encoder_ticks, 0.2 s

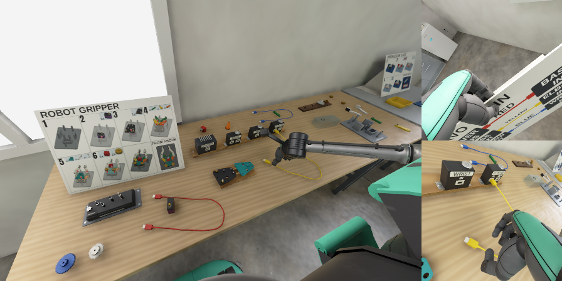R joints 86 95 -113 122 31 -65 110, 375 -458 37, 8 5 -100, 53 -85 0, 13, tips 17 27 107, 17 67 108, 6 44 74, -10 40 66, -21 39 59. L joints 97 140 -56 113 86 -100 32, 104 623 380, -7 -14 -99, -45 -88 15, 0, tips 14 -38 124, 19 -51 125, 3 -52 124, -13 -50 122, -27 -54 109. Torso joints 294. Base. Camera 110 -31 534, 66 -29 -69, -38 -93 3
3032,3131,757,3441,2404,1312,3299,13,17,27,107,17,67,108,6,44,74,-10,40,66,-21,39,59,3150,3642,1411,3328,3024,909,2413,0,14,-38,124,19,-51,125,3,-52,124,-13,-50,122,-27,-54,109,294,0,0,2048

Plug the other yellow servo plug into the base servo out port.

3018,3118,747,3428,2389,1327,3321,13,17,27,107,17,67,108,6,44,74,-10,40,65,-22,40,59,3149,3642,1413,3327,3025,907,2412,0,16,-56,117,19,-38,119,4,-50,123,-12,-48,121,-27,-54,109,294,0,0,2048
